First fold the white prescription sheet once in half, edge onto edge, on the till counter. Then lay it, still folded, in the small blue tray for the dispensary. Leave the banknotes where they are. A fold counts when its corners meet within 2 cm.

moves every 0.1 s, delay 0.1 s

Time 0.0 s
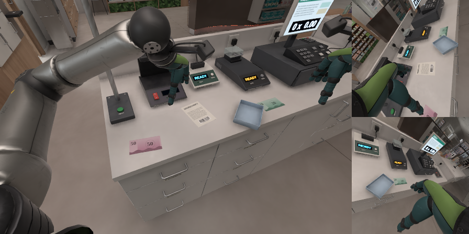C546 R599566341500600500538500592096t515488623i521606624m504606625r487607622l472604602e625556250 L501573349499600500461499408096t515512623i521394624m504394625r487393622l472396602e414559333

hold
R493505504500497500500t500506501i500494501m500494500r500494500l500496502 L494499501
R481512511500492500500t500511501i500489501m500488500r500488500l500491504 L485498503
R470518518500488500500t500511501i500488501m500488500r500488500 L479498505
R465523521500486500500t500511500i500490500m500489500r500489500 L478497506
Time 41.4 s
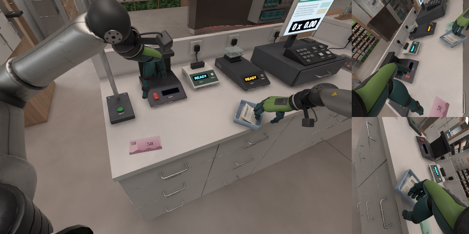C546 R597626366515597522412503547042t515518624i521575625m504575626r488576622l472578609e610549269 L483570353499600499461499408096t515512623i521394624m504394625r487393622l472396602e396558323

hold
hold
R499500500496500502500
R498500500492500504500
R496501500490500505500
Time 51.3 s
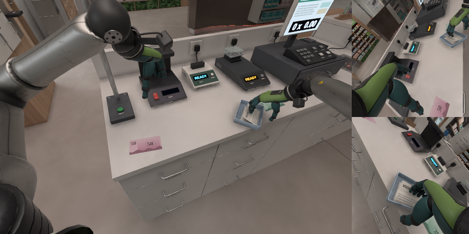C546 R593624370505600499421504562068t515505625i520589626m504589625r488589622l473589609e598554279 L483570353499600499462499408096t515512623i521394624m504394625r487393622l472396602e396558323

R492506488
R495509492
R498512497
R500514500
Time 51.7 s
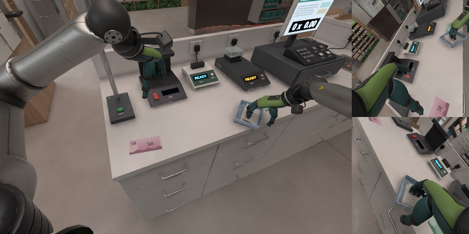C546 R589627366505600499420505560068t515505625i520589626m504589625r488589622l473589609e603551275 L483570353499600500461499408096t515512623i521394624m504394625r487393622l472396602e396558323

R501513500
R501510499
hold
Ri501500500
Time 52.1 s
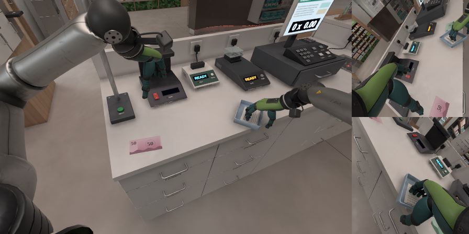C546 R589630366504600500420503560068t515505625i521588625m504588625r488589622l473589609e603554275 L483570353499600500462499408096t515512623i521394624m504394625r487393622l472396602e396558323

R501508499
R500502499
R501495500
R504487505500500498500
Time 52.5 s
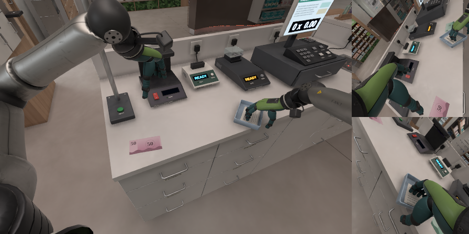C546 R589629366504600499420504560069t515505625i521588625m504589625r488589622l473589609e603554275 L483570353499600500461499408096t515512623i521394624m504394625r487393622l472396602e396558323

R507483513502500498500
R511489521506499495500i499500500
R513496526509499492500
R512499524509500493500
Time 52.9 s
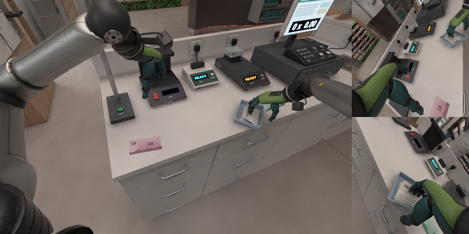C546 R594624373510599505420504560068t515505625i521588625m504589625r488589622l473589609e600553278 L483570353499600500462499408096t515512623i521394624m504394625r487393622l472396602e396558323

R509499518507500495500
R505500509504500497500
hold
hold
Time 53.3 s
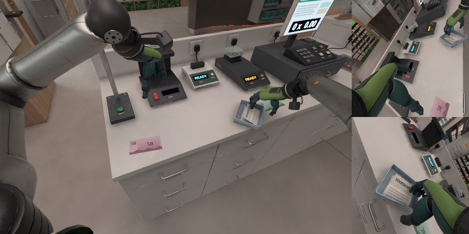C546 R597624379516598514420504560069t515505625i521588625m504589625r488589622l473589609e594557281 L483570353499600500461499408096t515512623i521394624m504394625r487393622l472396602e396558323

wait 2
Rt500498500i501503500m500501500r500499500
Rt500493500i501508501m501505500r500484496l500494501
Rt500487499i502511500m502512500r501460479l504468498
Rt500485499i502514499m502515500r502454455l507450477
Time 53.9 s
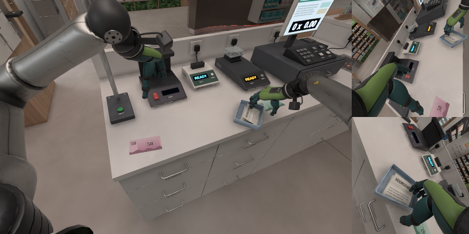C546 R597624379516598514420504560081t515499625i522596626m505594626r488570616l474579612e594557281 L483570353499600499461499408096t515512623i521394624m504394625r487393622l472396602e396558323

Rt500489498m502512499r502470452l505459455
Rm501507500r501490467l502483454
Rl500499475
Rm500501500r501500495l500501492
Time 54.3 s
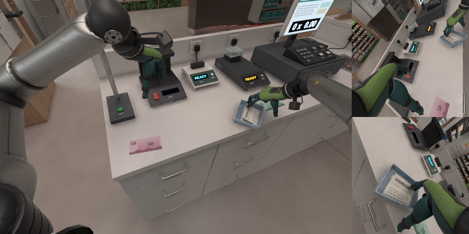C546 R597624379516598514420504560096t515488623i523606624m506606625r490540569l479538566e594557281 L483570353499600499462499408096t515512623i521394624m504394625r487393622l472396602e396558323

Rt500499500l501500498
hold
Rl500500498
hold
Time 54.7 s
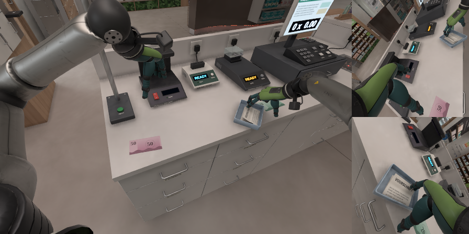C546 R597624379516598514420504560096t515487623i523606624m506606625r491540566l479538561e594557281 L483570353499600500462499408096t515512623i521394624m504394625r487393622l472396602e396558323

Rt500501500i500497501m500499500l500501498
R498499500500499499500t500507501i500490501m500493500
R496497501500498499500t500512501i500485501m500488500
R495495501499498499500t500515501i500487500m500488500
R494495500t500511501i501489500m500488500
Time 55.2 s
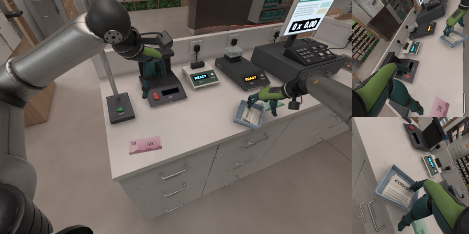C546 R596623380517598514419505559091t515492623i523596626m506600625r491540566l479539559e594556281 L483570353499600500462499408096t515512623i521394624m504394625r487393622l472396602e396558323

R493496500499498500500i501488500m500488500
R494498500500498499500i500488500m500488500
R493499501500498499500t500501498i500488500m500488500
R493499501499498499500t500506499i500495500m500488500
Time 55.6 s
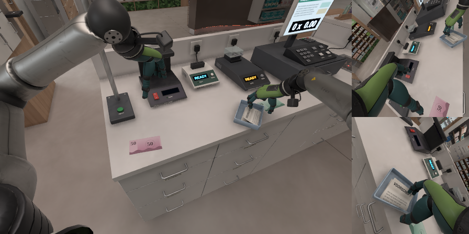C546 R593622380517598514418506557063t515504625i524581625m506585625r491540566l479539559e593555282 L483570353499600499462499408096t515512623i521394624m504394625r487393622l472396602e396558323

R492500501499497499500t500510500i500495500m500495500
R492501500t500511500i500497500m500495500
R493501500500498500500t500511500m500497500
R493500501499498499500t500501500i500498500m500498500
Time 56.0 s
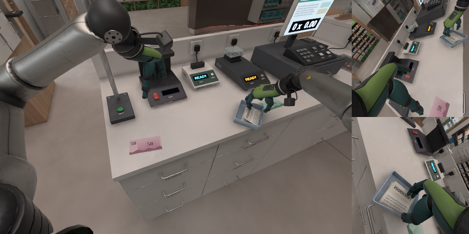C546 R590622380518597513416508554046t515513625i524573625m506575625r491540566l479539559e592555282 L483570353499600499462499408096t515512623i521394624m504394625r487393622l472396602e396558323

R491500501499498499500t500500499
R491501501500498499500t500504500m500499500
R493501500500498499500i500499500m500498500
R493500500499498499500t500501500i500501500m500499500
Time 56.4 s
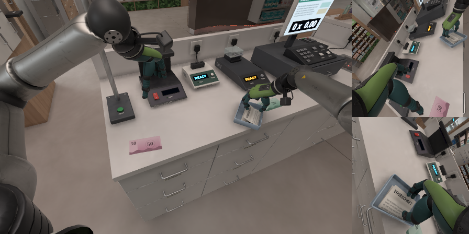C546 R587622380519597513415510551040t515517624i524571625m506572625r491540566l479539559e590554283 L483570353499600500462499408096t515512623i521394624m504394625r487393622l472396602e396558323

R492500501499498500500t500502500
R492501501500497500500i500501500m500501500
R493501500500498499500
R494500500499498499500
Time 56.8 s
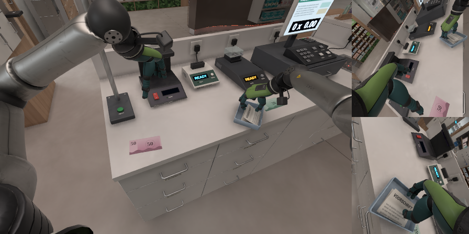C546 R583622380519597513413511548036t515521624i524572625m506571625r491540566l479539559e588555284 L483570353499600499462499408096t515512623i521394624m504394625r487393622l472396602e396558323

R496500500
hold
hold
hold
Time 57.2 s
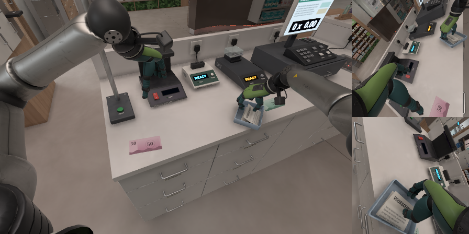C546 R582622380520597513412512546036t515521624i524572625m506572625r491540566l479539559e587555285 L483570353499600500461499408096t515512623i521394624m504394625r487393622l472396602e396558323

R502504500
R504508499
R504511498
R504511498
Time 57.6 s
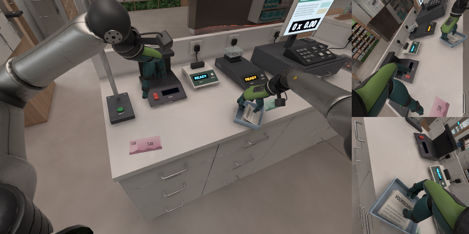C546 R583624380520597513412512546036t515521624i524572625m506572625r491540566l479539559e586556285 L483570353499600500462499408096t515512623i521394624m504394625r487393622l472396602e396558323

R504509498
R505506497
R506503497
R506501497
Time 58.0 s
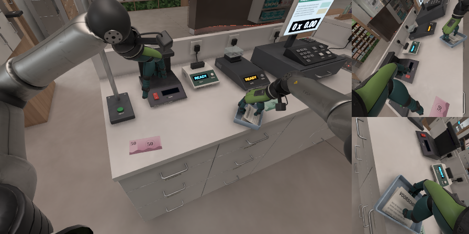C546 R585628379520597513412512546036t515521624i524572625m506572625r491540566l479539559e588558284 L483570353499600500462499408096t515512623i521394624m504394625r487393622l472396602e396558323

R504500498
hold
hold
hold
R500498499t500505500i500495500m500495500
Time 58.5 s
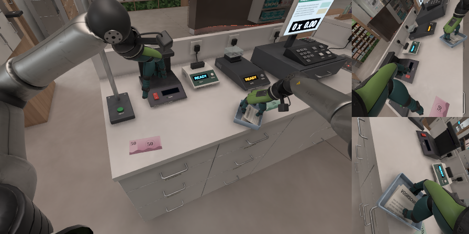C546 R586628378520597513412512546036t515521624i524572625m506572625r491540566l479539559e589558284 L483570353499600499462499408096t515512623i521394624m504394625r487393622l472396602e396558323

R500495499
R501493499t500505500i500495500m500495500
R501492500t500505500i500494500m500495500
R502492500t500504500i500495500m500495500
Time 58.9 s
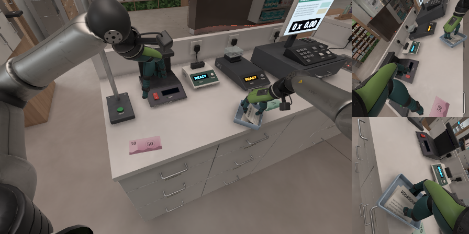C546 R586626378520597513412512546026t515526624i524567626m506567625r491540566l479539559e590556283 L483570353499600500462499408096t515512623i521394624m504394625r487393622l472396602e396558323

R502492499t500504500i500494500m500495500
R502492498t500504500i500494500m500495500
R502492499t500504500i500494500m500495500
R502492499t499505500i500494500m500495500
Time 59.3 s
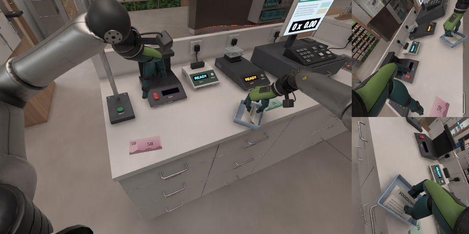C546 R587622378520597513412512546014t516531624i524559626m506561625r491540566l479539559e592554282 L483570353499600500461499408096t515512623i521394624m504394625r487393622l472396602e396558323

R502492499t499505500i500494500m500495500
R502494499t500505500i500494500m500495500
R501495499t500505500i500494499m500495500
R500496500t500505500i500493499m500495500
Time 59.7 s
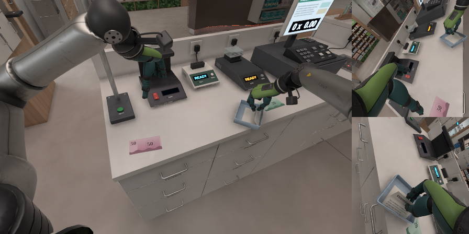C546 R588619377520597513412512546002t515537625i524553626m506554625r491540566l479539559e593551282 L483570353499600499462499408096t515512623i521394624m504394625r487393622l472396602e396558323

R500496500t500505500m500495500
Rt500506500m500494500
Rt500507499
Rt500508499
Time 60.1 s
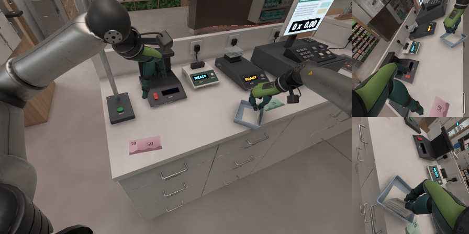C546 R588618377520597513412512546000t515539626i525549625m507550627r491540566l479539559e593550281 L483570353499600500462499408096t515512623i521394624m504394625r487393622l472396602e396558323

Rt501508497i498498499m499495497
Rt501513495i498496498m499493496r499500498l500500498
Rt502518494i497492497m499491495r500500497
Rl501500497
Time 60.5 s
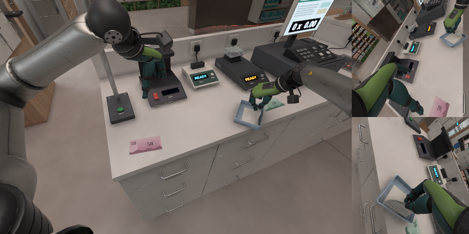C546 R588618377520597513412512546000t514540625i524549625m507549626r490540564l479539558e593550281 L483570353499600500462499408096t515512623i521394624m504394625r487393622l472396602e396558323

Rr500500497
Rr500500497l501501498
Rl500500498
R500497500501500502500r500500497l500500498
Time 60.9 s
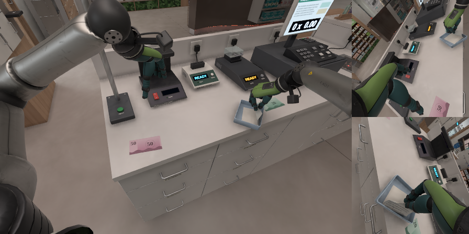C546 R588618377520597513412512546000t515540626i525548625m508550627r490540561l479540556e593551281 L483570353499600500461499408096t515512623i521394624m504394625r487393622l472396602e396558323

R501492499504500506500l500500498
R503487498507500510500r500501497l500501498
R503485497508500513500l500501498
R502486498509500514500l500501498
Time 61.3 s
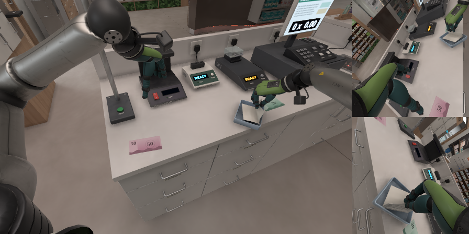C546 R588614377509598520412499547000t515540626i525548625m508550627r491540558l479540553e598550278 L483570353499600500461499408096t515512623i521394624m504394625r487393622l472396602e396558323

R501490498509500515500r499501498
R501494498509500516500l500501499
R501497499509501516500r499501499l500501499
R501499500510501515500r500502499
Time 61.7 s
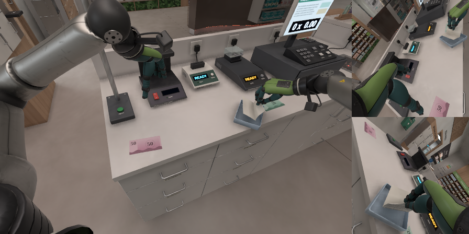C546 R588609377487594533415472545000t515540626i525548625m507549627r490541556l478541551e607554272 L483570353499600499461499408096t515512623i521394624m504394625r487393622l472396602e396558323

R500501499510500515500
R500502499509500516500
R500502500509501516500
R500502500510501515500
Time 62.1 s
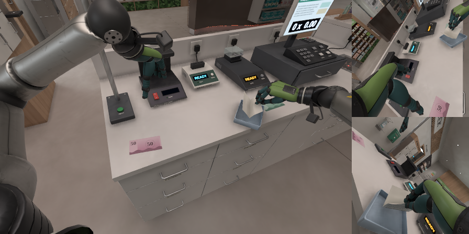C546 R587609377466582546425447540000t515540626i525548625m507549626r490543556l478542551e611564268 L483570353499600499462499408096t515512623i521394624m504394625r487393622l472396602e396558323

R500502500509501515500
R500503500508500514500
R499503500507500511500
R499501500505501507500
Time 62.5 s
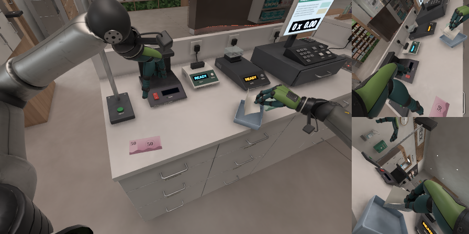C546 R586609377451567556439428532000t515540626i525548625m507549626r490543556l478542551e609575266 L483570353499600499462499408096t515512623i521394624m504394625r487393622l472396602e396558323

hold
hold
hold
R496508500
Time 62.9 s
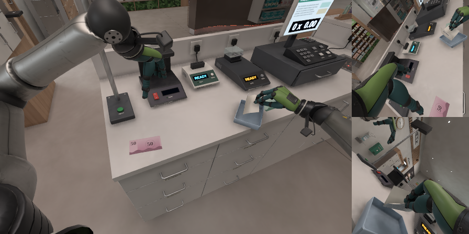C546 R586609378449563559443424531000t515540626i525548625m507549626r490543556l478542551e608578266 L483570353499600500462499408096t515512623i521394624m504394625r487393622l472396602e396558323

R493516500
R493520500499500499500
R497517500499500497500
R499515499498500496500
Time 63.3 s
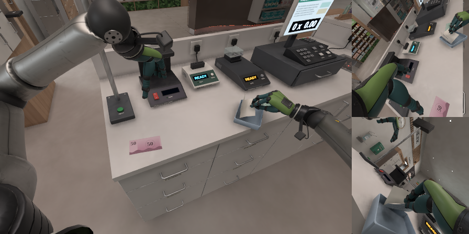C546 R584616377449564558442425531000t515540626i525548625m507549626r490543556l478542551e606580267 L483570353499600500462499408096t515512623i521394624m504394625r487393622l472396602e396558323

R501512499497500496500
R504511498497500494500
R505510498497500493500
R505509498496500494500
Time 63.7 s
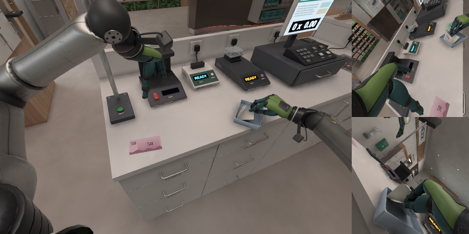C546 R585621377455570556436431534000t515540626i525548625m507549626r490543556l478542551e606581267 L483570353499600500461499408096t515512623i521394624m504394625r487393622l472396602e396558323

R504507498497500495500
R503504499498500496500
hold
R500500500500500500500
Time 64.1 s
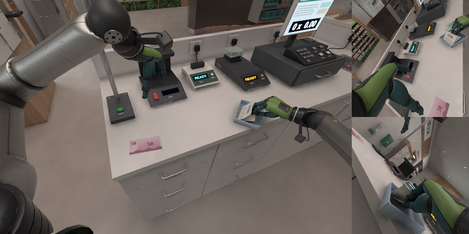C546 R587624376459575553432437537000t515540626i525548625m507549626r490543556l478542551e607579267 L483570353499600500461499408096t515512623i521394624m504394625r487393622l472396602e396558323

hold
hold
R501498500
R502495499t501509497i499501500m499500498r500499502l500499501e503494500
R504493498t500492499i501514501m500516500r500498506l501499503
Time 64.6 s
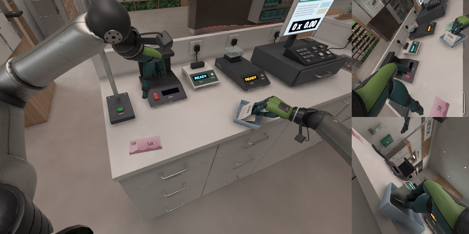C546 R587624376459574553432437536000t515540626i525548625m507549626r490543556l478542551e607579267 L483570353499600499462499408096t515512623i521394624m504394625r487393622l472396602e396558323

R506492497t501483499i500524501m500523499r500499506l501498507
R509491495t500477499i501523500m499520499r500498508l500498505
R510490494i499516499m499514499r500499505l500499502
R512489493l500500502
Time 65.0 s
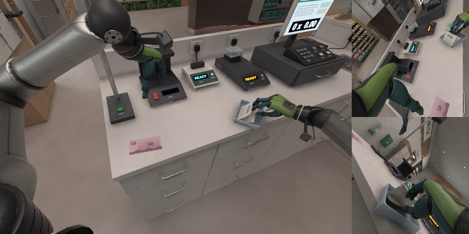C546 R589620375459574553432437536027t515527625i525569626m507569625r490541562l479540557e610576265 L483570353499600499461499408096t515512623i521394624m504394625r487393622l472396602e396558323

R513486493t500497500r500500501
R517481492i499501500r500500501
R519477490l500500501
R522472488l500500501
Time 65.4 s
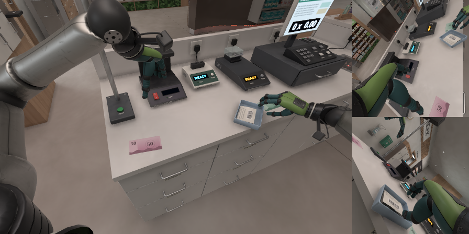C546 R595614371459574553432437537043t515518624i524575625m506576625r490540566l478540558e614572262 L483570353499600499461499408096t515512623i521394624m504394625r487393622l472396602e396558323

R524468487
R520473489
R516479491
R508489495
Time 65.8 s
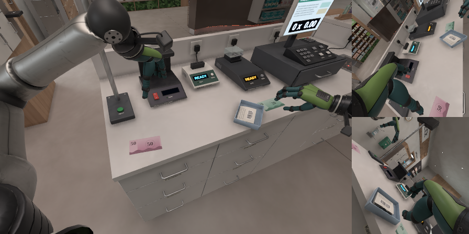C546 R605601366459575553432437537043t515518625i524576625m506576625r490540566l478540559e620566256 L483570353499600499461499408096t515512623i521394624m504394625r487393622l472396602e396558323

hold
R500500500
hold
hold
